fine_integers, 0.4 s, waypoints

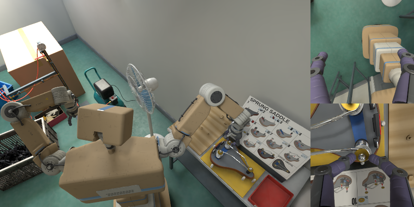R 116 -652 140, 0 0 -100, 93 36 0, 23, tips 0 -20 146, 0 19 146. L 331 238 264, 0 0 -100, 0 -100 0, 126, tips 0 75 146, 0 -74 147. Base. Camera -374 -193 1203, 63 -3 -77, -13 -99 -7
11638,-65222,13996,-17827,-25843,17,2261,0,-1977,14634,0,1944,14641,33101,23804,26390,-31392,7,23,12610,0,7456,14601,0,-7406,14654,0,0,0

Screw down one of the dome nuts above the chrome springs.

11694,-65249,13982,-4764,-31030,13,2272,0,-1970,14636,0,1927,14642,33074,23824,26397,-31403,5,11,12610,0,7458,14601,0,-7408,14653,-27,8,0
